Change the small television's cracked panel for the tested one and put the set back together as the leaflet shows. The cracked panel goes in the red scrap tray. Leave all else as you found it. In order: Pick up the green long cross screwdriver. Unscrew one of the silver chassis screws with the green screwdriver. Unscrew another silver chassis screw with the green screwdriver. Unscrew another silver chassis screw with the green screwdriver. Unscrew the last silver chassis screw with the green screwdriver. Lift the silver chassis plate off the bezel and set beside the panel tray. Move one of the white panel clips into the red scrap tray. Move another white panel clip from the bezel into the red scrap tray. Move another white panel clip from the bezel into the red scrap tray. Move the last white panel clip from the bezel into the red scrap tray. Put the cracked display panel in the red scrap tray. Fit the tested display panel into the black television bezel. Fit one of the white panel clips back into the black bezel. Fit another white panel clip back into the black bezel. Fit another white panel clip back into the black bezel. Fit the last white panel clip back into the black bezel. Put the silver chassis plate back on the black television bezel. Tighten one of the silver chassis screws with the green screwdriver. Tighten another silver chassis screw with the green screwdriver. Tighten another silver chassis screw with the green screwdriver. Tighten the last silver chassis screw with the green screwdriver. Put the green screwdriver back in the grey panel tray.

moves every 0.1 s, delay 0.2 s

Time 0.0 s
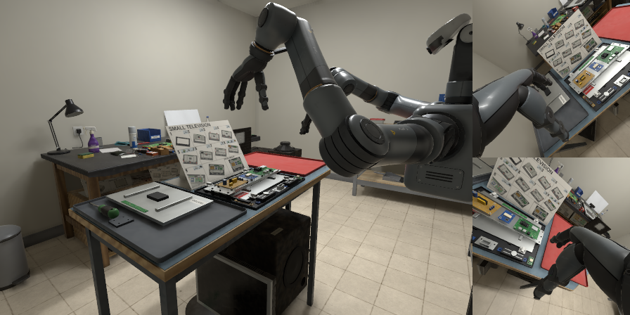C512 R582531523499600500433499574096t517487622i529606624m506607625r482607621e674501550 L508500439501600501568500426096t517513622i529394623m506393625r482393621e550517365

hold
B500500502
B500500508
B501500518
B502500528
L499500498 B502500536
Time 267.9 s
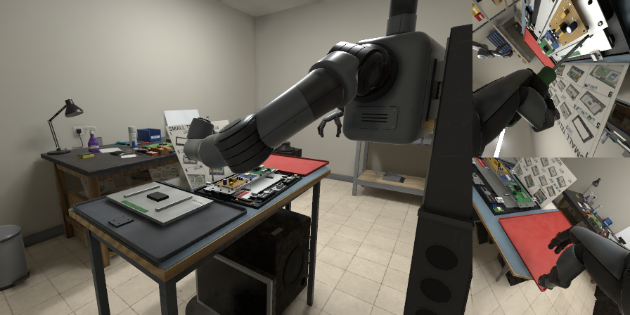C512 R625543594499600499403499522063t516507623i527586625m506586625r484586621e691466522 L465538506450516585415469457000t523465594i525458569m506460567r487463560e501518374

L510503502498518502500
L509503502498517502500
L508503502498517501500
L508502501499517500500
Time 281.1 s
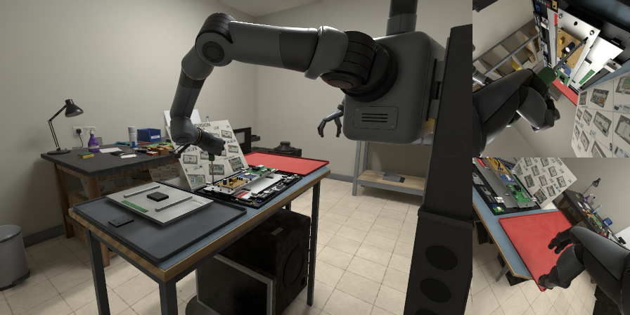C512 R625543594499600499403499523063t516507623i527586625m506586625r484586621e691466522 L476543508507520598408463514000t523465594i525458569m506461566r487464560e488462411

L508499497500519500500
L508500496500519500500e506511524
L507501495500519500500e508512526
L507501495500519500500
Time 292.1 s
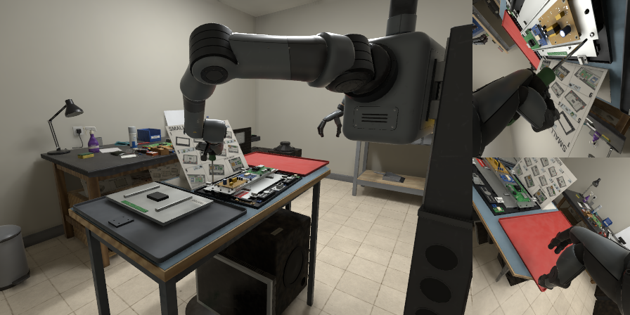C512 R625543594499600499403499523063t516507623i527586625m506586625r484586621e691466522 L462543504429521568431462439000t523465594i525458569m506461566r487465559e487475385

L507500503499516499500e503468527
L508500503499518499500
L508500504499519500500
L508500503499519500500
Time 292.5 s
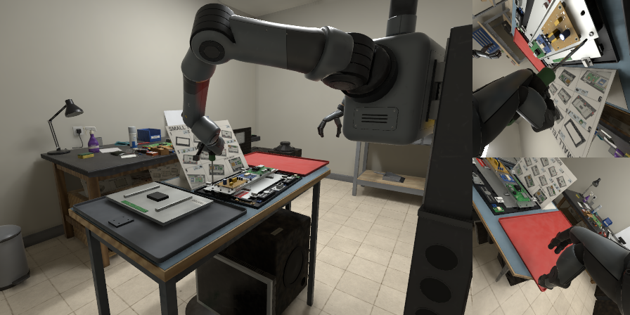C512 R625543595499600499403499523063t516507623i527586625m506586625r484586621e691466522 L465543506444521580420462454000t523465594i525458569m506461566r487465559e487463394

L508499502499519500500m500498498r500496500
L509499502500519500500m500497497r500495501
L509499501500518500500r500495502
L509500501500518499500m500498496r500495500
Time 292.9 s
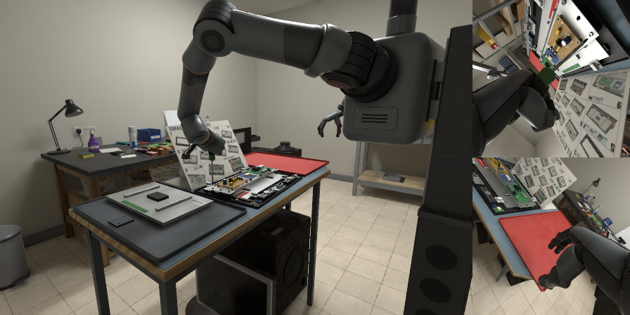C512 R625543594499600499403499523063t516507623i527586625m506586625r484586621e691466522 L470543508470522593410461480000t523465594i525458569m506460566r487464560e488458403

L510500501500519500500m500499494r500496499
L509501499499519500500m500499493r500498497
L508501498499519500500
L508501498500519500500
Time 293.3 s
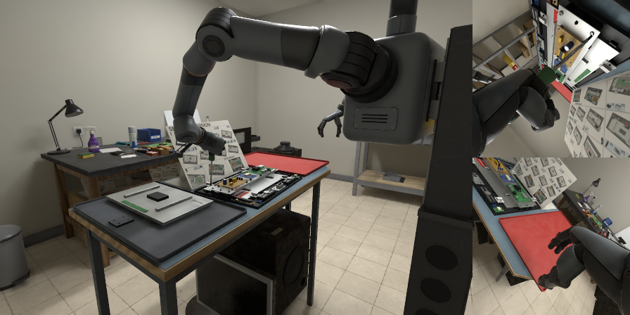C512 R625543594499600499403499523063t516507623i527586625m506586625r484586621e691466522 L475543509497521598408462506000t523465594i525458569m506459567r487460561e489459410

L509500498500519500500m500501497r500502498
L508499497500518500500m500501496r500504497
L507500496500518500500m500502495r500504496e505511522
L507501496500519500500m500501493r500503495e507512524
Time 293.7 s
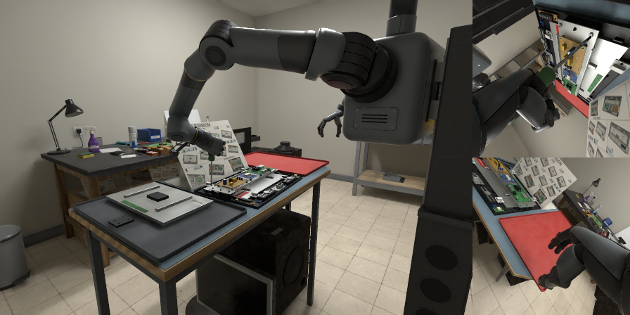C512 R625543594499600499403499523063t516507623i527586625m506586625r484586621e691466522 L480544507525522594413462532000t523465594i525458569m506460566r487462560e490464418

L508501495500519500500m500499492r500501496
L507501494500519500500m500499493r500498497
L506500494500518500500
L504499497500512500500
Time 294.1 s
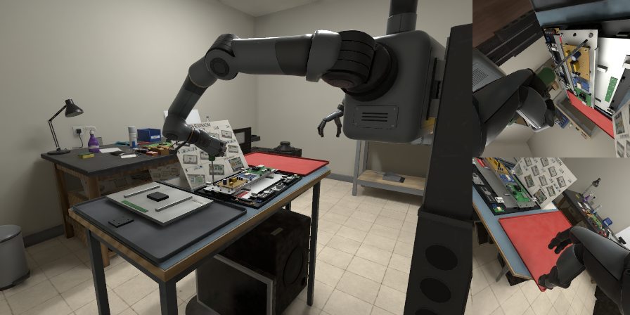C512 R625543594499600499403499523063t516507623i527586625m506586625r484586621e691465522 L484544505551522583426462555000t523465594i525459568m506461566r487465559e492469427

hold
hold
hold
L500501499
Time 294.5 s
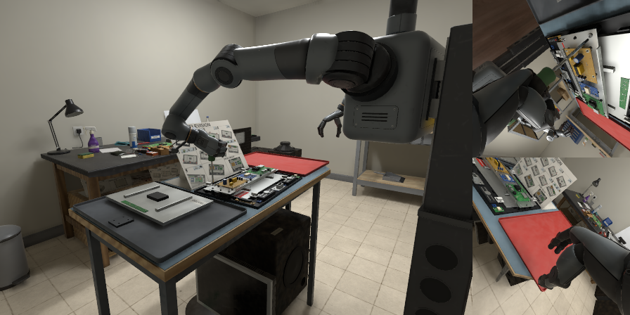C512 R625543595499600499403499523063t516507623i527586625m506586625r484586621e691465522 L486544504562522575435462566000t523465594i525459568m506461566r487464559e495474434

L500502499499500500500
L500503499498500501500
L500502500
L500502500
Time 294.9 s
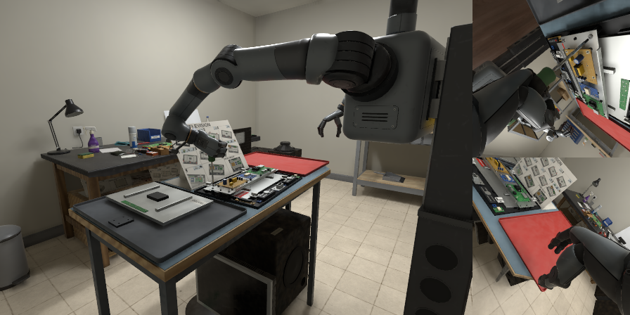C512 R625543594499600499403499523063t516507623i527586625m506586625r484586621e691465522 L486545503562523575435463566000t523465594i525459568m506461566r487464559e495474434

L500503499
hold
L500502500
L500501500
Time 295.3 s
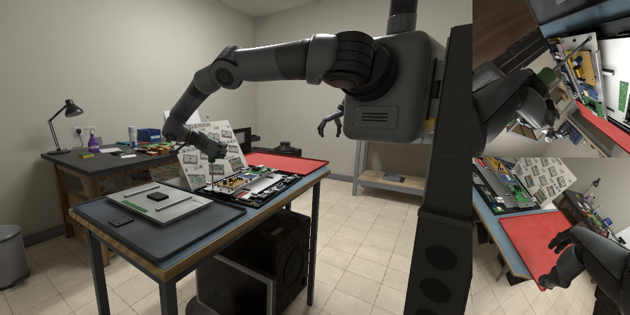C512 R625543594499600499403499523063t516507623i527586625m506586625r484586621e691465522 L486546503562524575435463566000t523465594i525459568m506461566r487464559e495475434

hold
hold
L498501501500494499500
L496501503500488499500
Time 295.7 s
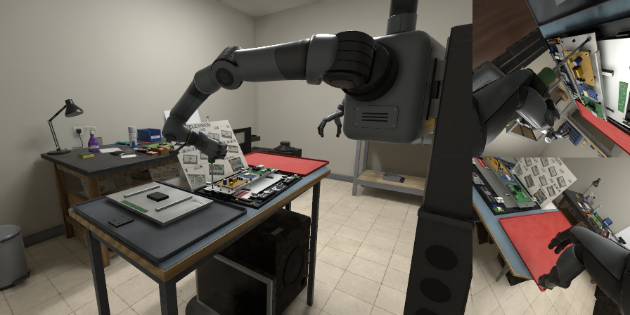C512 R625543594499600499403499523063t516507623i527586625m506586625r484586621e691465522 L486546503562524575435463566000t523465594i525459568m506461566r487464559e495475434

L494502504500485500500
L493502504500482500500
L492502504500481499500
L492502504500481499500
